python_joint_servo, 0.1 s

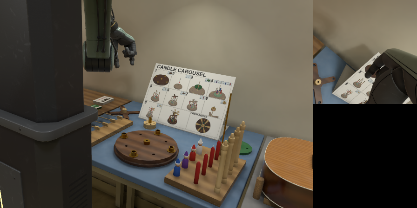R joints -40 28 91 -37 -99 30, 611 293 285, -3 -26 -96, 99 -13 0, 56, tips 20 3 149, 20 104 150, 8 52 90, -13 48 80. Torso joints 780. Base. Camera -398 -414 527, 84 44 -34, 48 -87 7
arm.servo_j([-0.703, 0.497, 1.591, -0.640, -1.735, 0.520])
arm.gripper.move(0.056)
arm.move_thumb(0.020, 0.003, 0.149)
arm.move_index(0.020, 0.104, 0.150)
arm.move_middle(0.008, 0.052, 0.090)
arm.move_ring(-0.013, 0.048, 0.080)
torso.move(0.780)
base.move(0.000, 0.000, 0.000)

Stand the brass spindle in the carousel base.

arm.servo_j([-0.673, 0.457, 1.608, -0.727, -1.769, 0.434])
arm.gripper.move(0.042)
arm.move_thumb(0.020, 0.013, 0.145)
arm.move_index(0.021, 0.094, 0.137)
arm.move_middle(0.008, 0.053, 0.090)
